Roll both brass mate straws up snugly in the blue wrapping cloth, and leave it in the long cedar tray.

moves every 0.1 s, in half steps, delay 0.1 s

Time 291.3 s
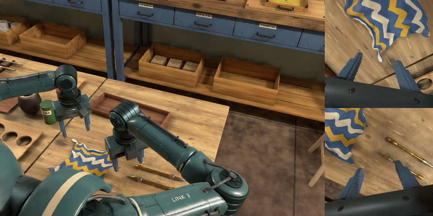C539 R479681406502600510589494545060e536637351 L435688450500600503409502459062e363639427

R547500511497470498494 L484494499500470500495e485496502
R544502509497470498500e512482489 L484496499500470500500
R541502510495470497494 L485496498500468500494
R539504510495470497500 L483498497500470500500
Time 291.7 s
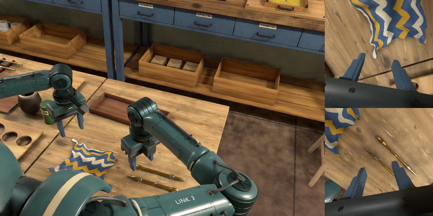C539 R489681407501600507577495564048e539634348 L431687449500600503420502439051e360639427

R534506510497470498495 L485498498500470500495
R531506510497472498500 L485498498500472500500
R527506510497472498495 L486498496500474500496
R522508509497474498500 L486498496500474500500
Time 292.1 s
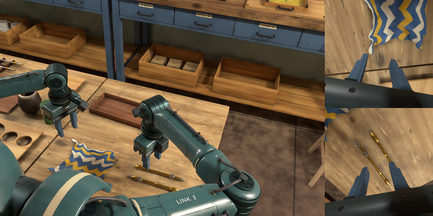C539 R498682409502600504562496579037e540632347 L427687448500600503435502424040e357640426

R518506509497476498496 L488498497500474500496
R515506510497476498500 L489498498500476500500
R514508509497478498497 L489498498498478499496
R512508507497480498500 L489498498498480499500
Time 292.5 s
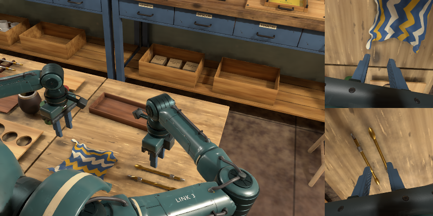C539 R502684410502600502546497589029e540631348 L424686448499600503450502413032e354640425

R510508506498480499497 L489500498499480502500
R507508507498482499500 L492500497499482502500
R506508506498486499500 L492500497500486500500
R502504504498492499500
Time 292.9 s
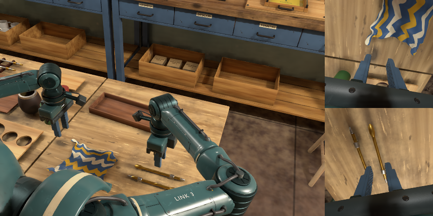C539 R505685412503600501534499594026e539632349 L422686447499600502462501407032e353641425

L498500499500498500503
hold
L500498500500500500495
hold
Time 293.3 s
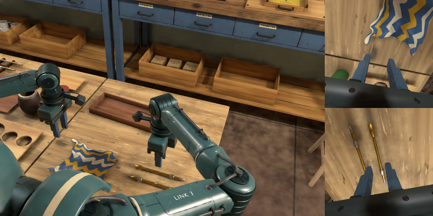C539 R505686412503600500531499595026e538632350 L422686447499600502464501407035e352641425

hold
hold
R500506500
R500512500
R499520502
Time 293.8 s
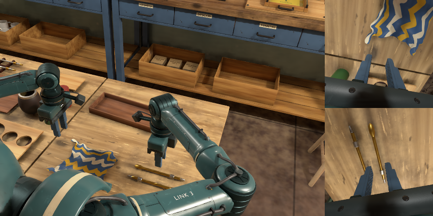C539 R505686412503600500532499595026e538632350 L422686447499600502464502407029e352641425

R499522502500500500503
R497522501
R496522502500500500496
R497524501
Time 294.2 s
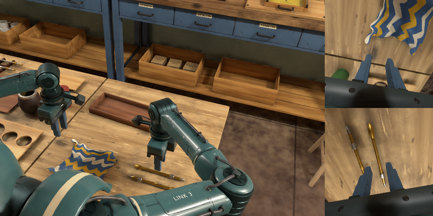C539 R505690412503600500532499595029e538634350 L422686447499600502464502407029e352641425

R500526500
R500524500
R499524502
R499522502
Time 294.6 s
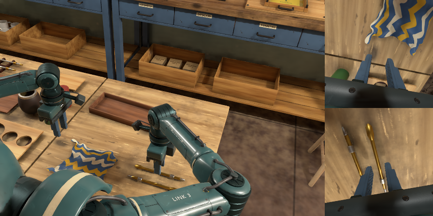C539 R505695412503600500532499595025e537636350 L422686447499600502464502407029e352641425

R500520500500500500503
R500516500
R501514498500500500496
hold
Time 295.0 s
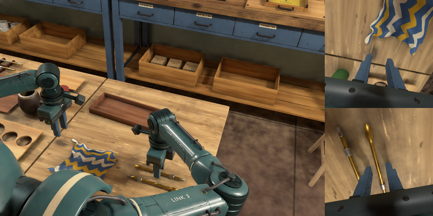C539 R504699412503600500532499595028e536638350 L422686447499600502464502407029e352641425

hold
R500500500
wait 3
R500500500500500500496
hold
R500500500500500500496
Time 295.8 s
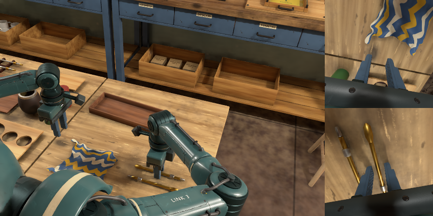C539 R505701412503600500531499595023e536638350 L422686447499600502464502407029e352641425

R500500500500500500496
hold
R500500500500500500496
hold
